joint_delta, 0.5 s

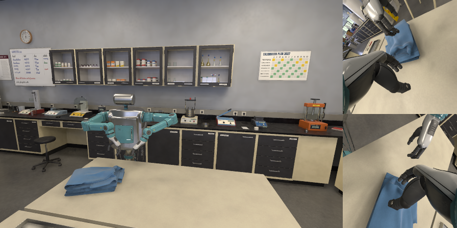R joints 89 7 -82 80 87 -82 -17, 454 31 212, -1 -39 -92, 1 92 -39, 64, tips 15 7 124, 21 86 126, 4 86 125. L joints 111 68 -123 125 78 -41 11, 407 237 166, -6 7 -100, -66 74 10, 51, tips 15 -14 125, 21 -80 125, 4 -80 125. Torso joints 340. Base. Camera 1688 650 778, -98 -10 -18, -10 99 1

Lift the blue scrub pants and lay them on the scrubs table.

R500503500506500500503499t500500500i500500500m500499500 L501501500504495498506499t500500500i500500500m500500500 B549559468
